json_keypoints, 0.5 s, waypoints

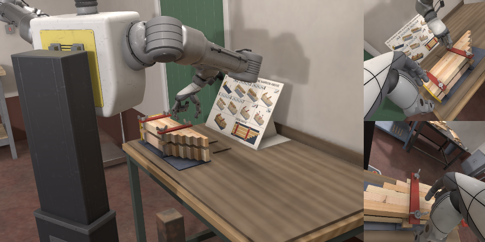R 579 32 168, 0 1 -100, -61 79 0, 41, tips 13 12 129, 16 90 130, 7 47 80, -11 43 71. L 521 339 315, -7 -7 -100, -66 75 0, 40, tips 14 -23 135, 24 -79 136, 6 -79 135, -11 -79 132. Base. Camera -868 -929 716, 79 54 -31, 54 -84 -8
{"right": {"points": [578.1, 31.5, 288.1, 597.1, 8.2, 168.1, 560.3, 56.2, 168.2], "thumb": [12.6, 11.6, 129.3], "index": [16.0, 89.9, 130.3], "middle": [6.6, 46.8, 79.9], "ring": [-10.7, 43.5, 71.3]}, "left": {"points": [530.2, 347.3, 434.1, 501.7, 361.8, 314.6, 541.0, 316.6, 314.7], "thumb": [13.9, -22.5, 134.6], "index": [24.4, -78.7, 135.7], "middle": [6.4, -78.6, 135.4], "ring": [-11.5, -79.2, 131.6]}, "base": [0.0, 0.0, 0.000]}

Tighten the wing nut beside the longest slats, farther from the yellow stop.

{"right": {"points": [579.6, 33.1, 287.9, 598.4, 9.8, 167.9, 561.9, 57.5, 167.9], "thumb": [12.6, 12.1, 128.9], "index": [15.9, 90.3, 130.2], "middle": [6.6, 46.8, 80.0], "ring": [-10.7, 43.4, 70.7]}, "left": {"points": [530.4, 347.5, 433.9, 501.7, 362.1, 314.4, 541.2, 316.6, 314.5], "thumb": [13.6, -22.5, 134.3], "index": [24.4, -78.6, 136.1], "middle": [6.3, -78.1, 135.4]}, "base": [0.0, 0.1, 0.000]}
